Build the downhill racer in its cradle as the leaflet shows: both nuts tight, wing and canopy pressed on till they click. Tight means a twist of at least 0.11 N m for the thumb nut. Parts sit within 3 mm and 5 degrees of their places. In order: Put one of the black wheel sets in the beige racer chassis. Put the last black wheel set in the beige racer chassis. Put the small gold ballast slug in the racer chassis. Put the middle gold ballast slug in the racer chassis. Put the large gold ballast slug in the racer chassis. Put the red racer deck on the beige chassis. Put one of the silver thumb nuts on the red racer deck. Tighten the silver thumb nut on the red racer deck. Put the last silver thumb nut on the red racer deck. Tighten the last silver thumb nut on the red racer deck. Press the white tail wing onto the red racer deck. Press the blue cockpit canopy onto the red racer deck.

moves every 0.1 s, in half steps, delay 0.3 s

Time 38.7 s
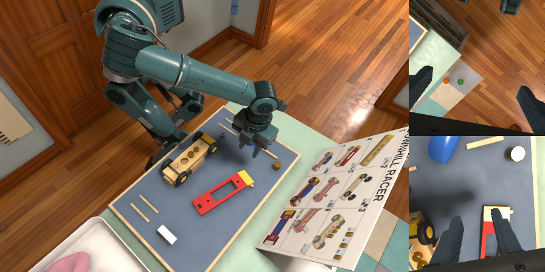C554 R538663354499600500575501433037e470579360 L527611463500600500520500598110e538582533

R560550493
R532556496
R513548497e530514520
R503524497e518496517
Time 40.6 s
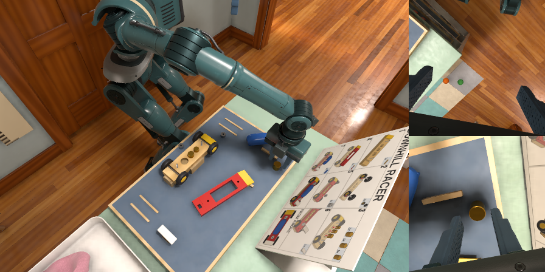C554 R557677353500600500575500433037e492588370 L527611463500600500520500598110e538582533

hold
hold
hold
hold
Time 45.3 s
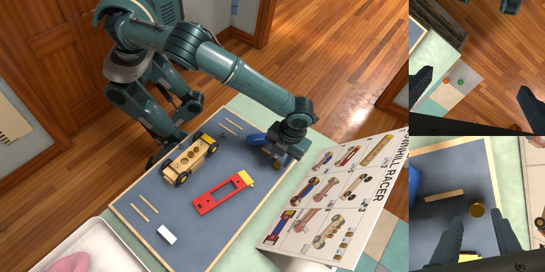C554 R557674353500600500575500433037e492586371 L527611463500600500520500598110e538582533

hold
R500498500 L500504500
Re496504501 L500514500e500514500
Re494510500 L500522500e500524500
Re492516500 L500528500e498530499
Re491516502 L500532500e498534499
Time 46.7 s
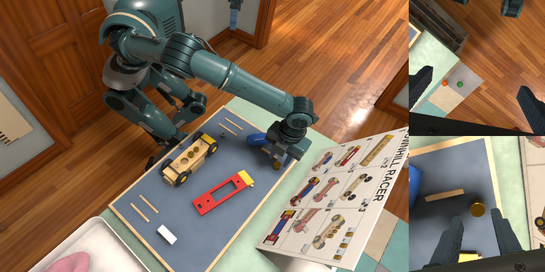C554 R557674353500600500575500434037e489594372 L527625463500600500520500598110e538597533

R502518501
R504532501e503526490
R504538501
R501532498
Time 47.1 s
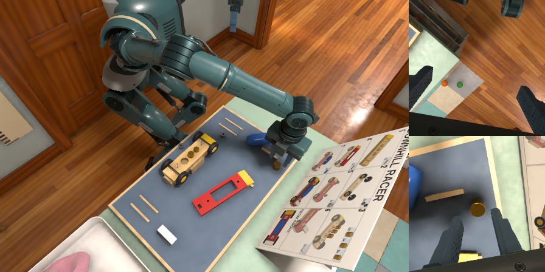C554 R557674353500600500575500433037e489595372 L527626463500600500520500598110e538597533

R502518501
R500508500
hold
R500500500500500500480
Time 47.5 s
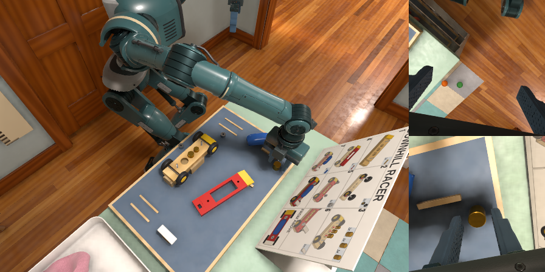C554 R557681353500600500575500434037e490599370 L527626463500600500520500598110e538597533

hold
R500500500
hold
hold
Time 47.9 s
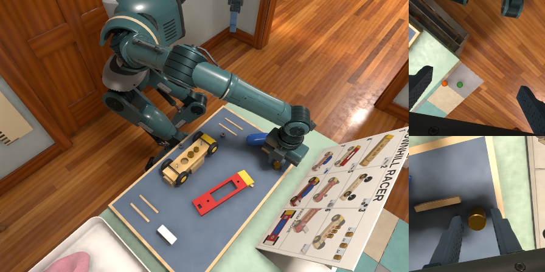C554 R558682353500600500575500433029e490599370 L527626463500600500520500598110e538597533

hold
R499472498
R497442497
R490418499
R479416503
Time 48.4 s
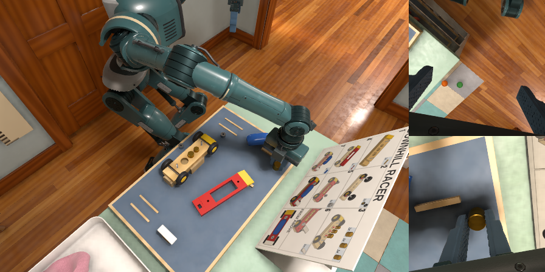C554 R557682353500600500575500434022e489598370 L527626463500600500520500598110e538597533

R449438503
R419468501500502500500
R399490500
R393498498
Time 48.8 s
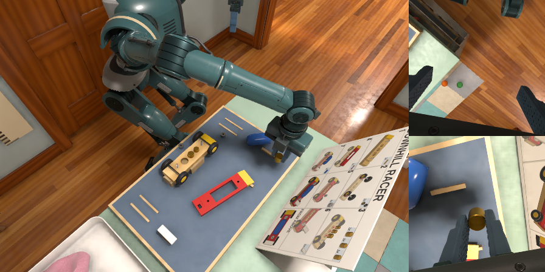C554 R554665353501600500575500434022e481589369 L528626463500600500520500598110e538597533

R388500499
R388500499
R388500499
R387500498
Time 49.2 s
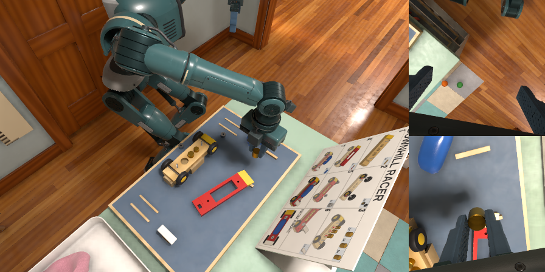C554 R532663353501600500574499433022e458584362 L527626463500600500520500598110e538597533

R388500501
R389502503
R396504503e409484529
R407506500e427474538
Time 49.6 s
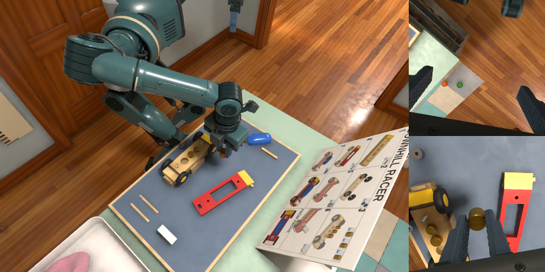C554 R508662353501600500574499433022e433587359 L527626463500600500520500598110e538597533

R436522497
R466538495
R487534494
R496518499
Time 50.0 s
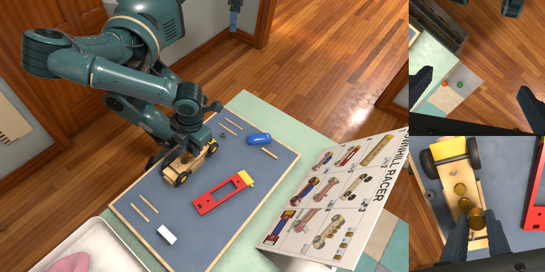C554 R488664354501600500574499433022e417584365 L527626463500600500520500598110e538597533

hold
hold
R501500498
hold
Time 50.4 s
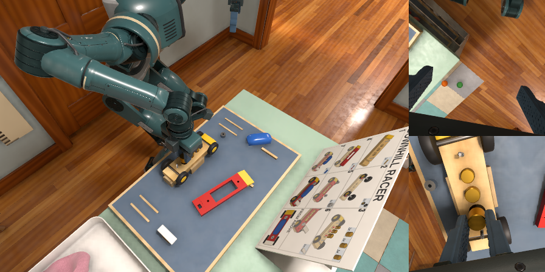C554 R485670353500600500574500433022e417585365 L527626463500600500520500598110e538597533

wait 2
R502502501
R502508501
R501510498
R500510500
R500510500
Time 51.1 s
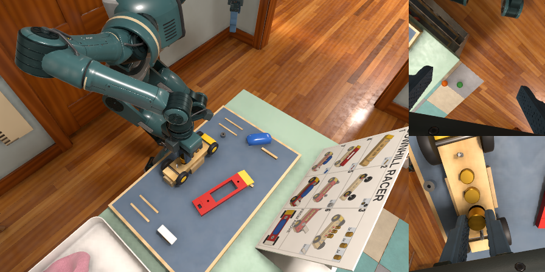C554 R486671353500600500574500433022e418585364 L527626463500600500520500598110e538597533

hold
hold
hold
R502508501
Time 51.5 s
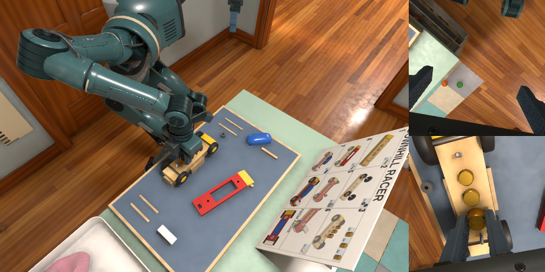C554 R485673353500600500574500433022e418586364 L527626463500600500520500598110e538597533

R502516501
R500512500
R500504500500500500515
R500502500500500500510
R500502500
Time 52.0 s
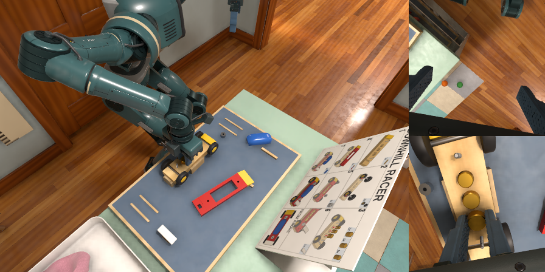C554 R486674353500600500574500433022e419586363 L527626463500600500520500598110e538597533

hold
hold
hold
R501498498
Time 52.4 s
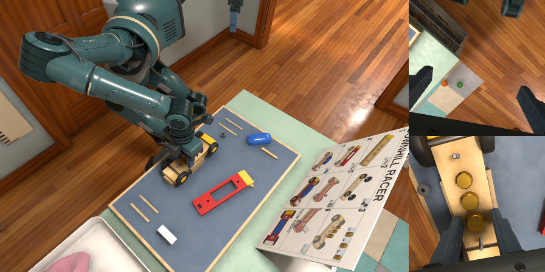C554 R486675353501600500574500433037e419586363 L527626463500600500520500598110e538597533

R501474498
R505450497500502500532
R520446487500506500500
R538458473500510500500
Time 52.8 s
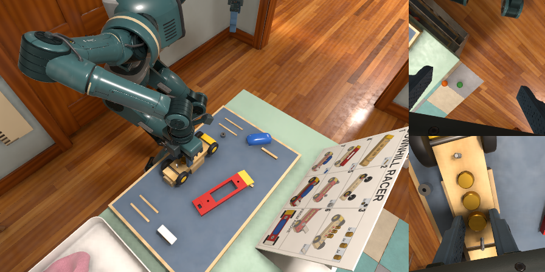C554 R486675353500600500574500433032e419586363 L527626463500600500520500598110e538597533

R561478457500516500500
R577494444500522500500e570530463
R584504436500524500500e582532466
R580508435500524500500e585526475
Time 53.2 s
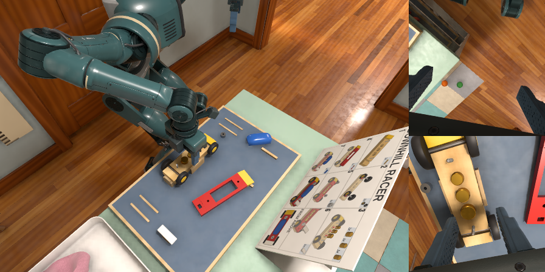C554 R491664349500600500570500429059e423587361 L527626463500600500520500598110e538597533

R571530445498520499500
R557552457499516498500
R536560473499510498500
R516556486
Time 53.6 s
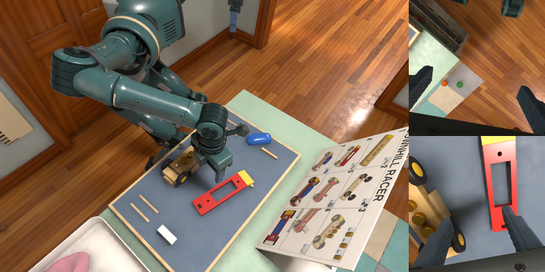C554 R508665335500600501557501418064e441593355 L527626463500600500520500598110e538597533

R505534495
R502512499
hold
hold
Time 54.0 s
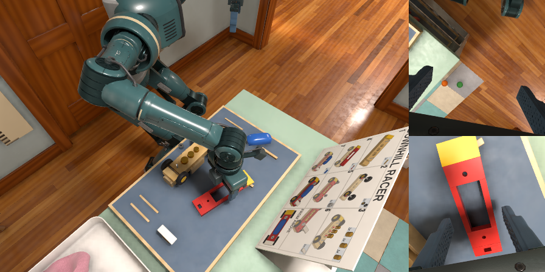C554 R515677330500600500552500414064e448597354 L527626463500600500520500598110e538597533

R499512504505498495500
R500526508508496492500
R498532506506496493500
R499528502
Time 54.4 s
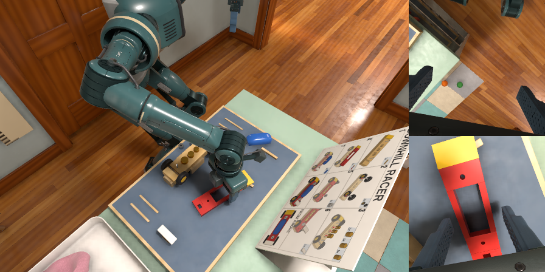C554 R515677330501600500552500414064e448597354 L527626463500600500520500598110e538597533

R499516502
R500506500
hold
R500500500500500500480
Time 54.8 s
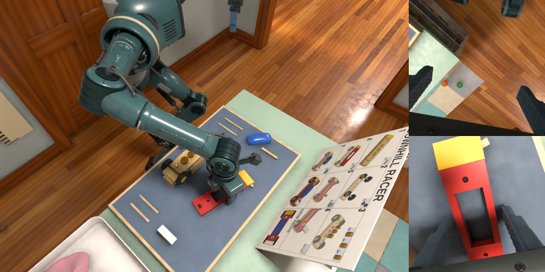C554 R515683331505600504554501416064e447601352 L527626463500600500520500598110e538597533

hold
hold
hold
hold
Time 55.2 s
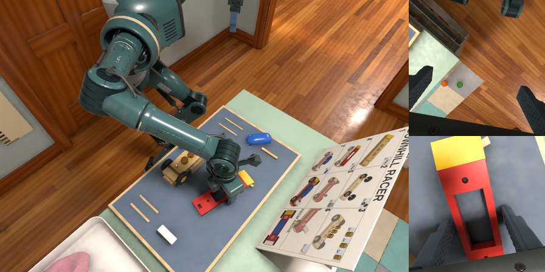C554 R515684331505600504554501416060e447601352 L527626463500600500520500598110e538597533

hold
R500474500
R500446500
R495428505497498503500
R486428515497496505500
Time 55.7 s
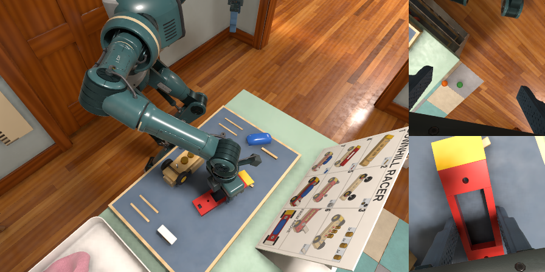C554 R515683332505600504554501416049e446600353 L527626463500600500520500598110e538597533

R466446534495490505500
R445468551495484505500
R430486566497482505500e430482514
R426496573499480504500e430472522
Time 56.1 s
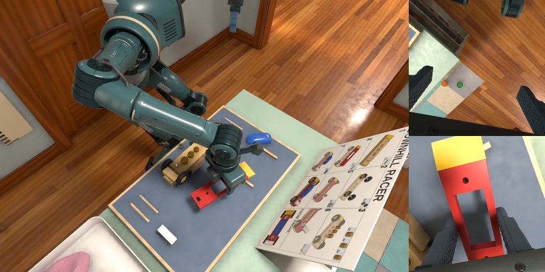C554 R513669334503600502556500417049e440594355 L528626463500600500520500598110e538597533

R428500574501478502500e432466529
R434502567502480501500
R452506549502486501500
R471508531502492501500
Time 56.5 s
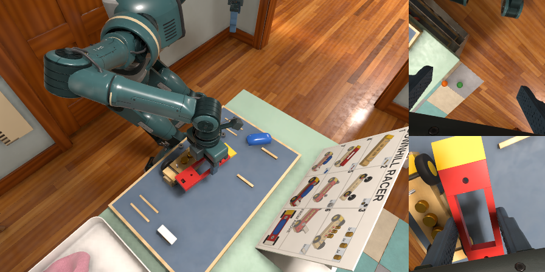C554 R498666348501600499567499426049e425589359 L527626463500600500520500598110e538597533

R488510515501496502500
R497510505
hold
hold
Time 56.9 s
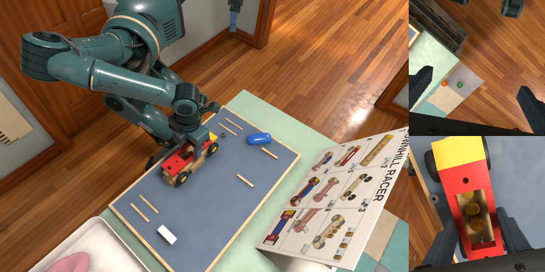C554 R490667357501600500574500432049e419586363 L527626463500600500520500598110e538597533

hold
R502500501500498500500
R502502499
R502506499
R500508500
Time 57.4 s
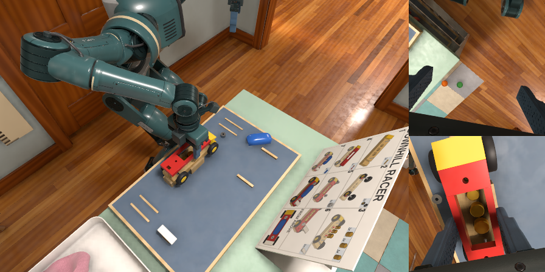C554 R489668358500600500574500433049e419586363 L527626463500600500520500598110e538597533

R500508500
R500508500
hold
hold
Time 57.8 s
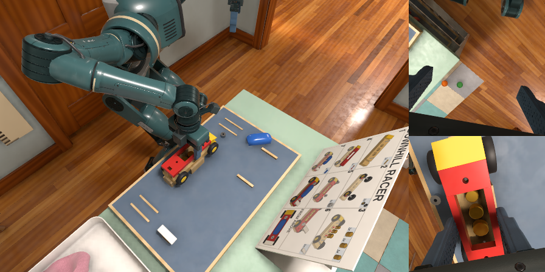C554 R490669358500600500574500433049e420587362 L527626463500600500520500598110e538597533

hold
R500508500
R500516500
R500520500
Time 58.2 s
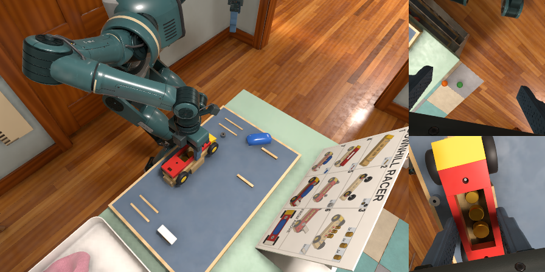C554 R490670358500600500574500433049e420587362 L527626463500600500520500598110e538597533

R500516500
R500510500
R500504500500500500514
R500502500500500500510
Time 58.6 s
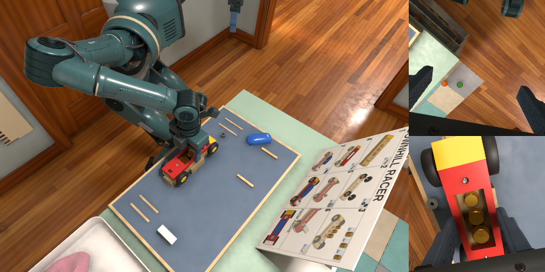C554 R490674358500600500574500433049e421588361 L527626463500600500520500598110e538597533

hold
hold
R500496500
R500476500
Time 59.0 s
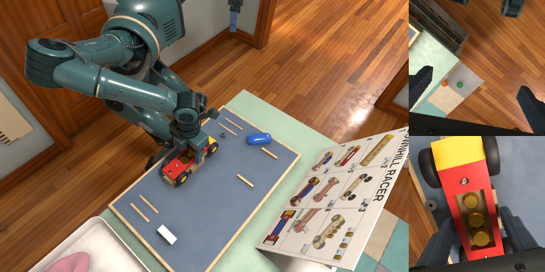C554 R490674358500600500574500433059e421589361 L527626463500600500520500598110e538597533

R502456501500498500472
R510450509500488500500
R520456520500476500500
R533474532500462500500
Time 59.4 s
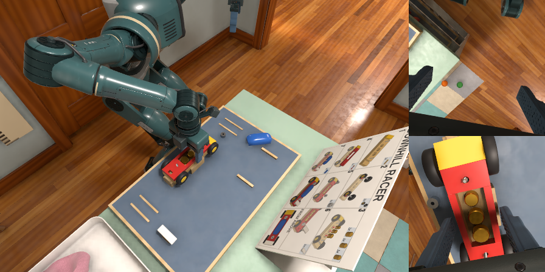C554 R490670358500600500575500434051e420587362 L527626463500600500520500598110e538597533

R544492543500452500500
R550502551500444500500e549530472
R550502551500442500500e556520478
R549500550500442500500e559508487
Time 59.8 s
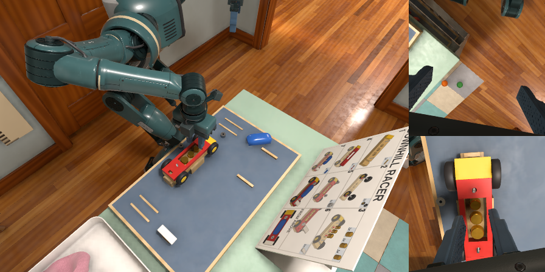C554 R497663364500600500589500455031e424590359 L527626463500600500520500598110e538597533

R549502550501442498500e561494496
R549508548501442498500e563482505
R547518548502446499500
R539542540502456501500 L500500500
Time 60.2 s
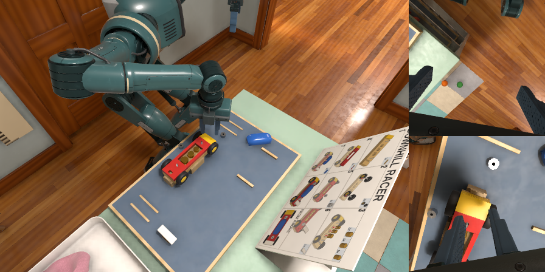C554 R507664375500600500600500497031e437592356 L527626463500600500520500598110e538597533

R530562529500468500500
R517564515501482498500
R507552504
R502530501
